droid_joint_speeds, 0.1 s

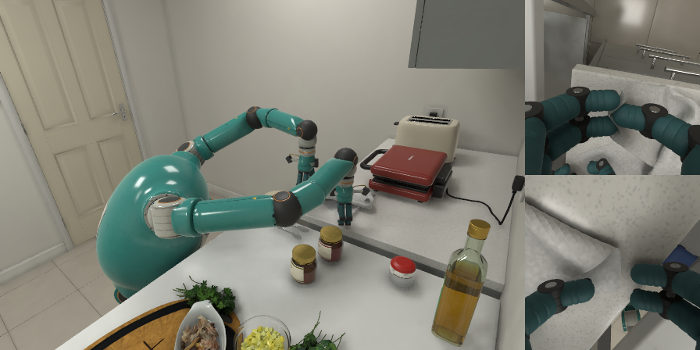R joints 117 45 -69 63 -88 98 -36, 634 -125 10, 0 1 -100, -17 -99 -1, 27, tips 0 -22 130, 12 22 130, -12 21 131. L joints 140 40 -92 76 -63 88 115, 540 2 75, 0 0 -100, 61 79 0, 0, tips 0 9 129, 12 -3 130, -12 -3 130. Torso joints 373. Camera 304 -970 614, 6 90 -43, 99 -10 -7

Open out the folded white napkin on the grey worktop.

[-0.03, -0.01, -0.01, 0.01, -0.01, -0.03, 0.01, 0.79, 0.000, 0.000, 0.000, 0.000, 0.000, 0.000, 0.000, 0.000, 0.000, 0.00, 0.00, 0.00, 0.00, 0.00, 0.00, 0.00, 1.00, 0.000, 0.000, 0.000, 0.000, 0.000, 0.000, 0.000, 0.000, 0.000, 0.000]
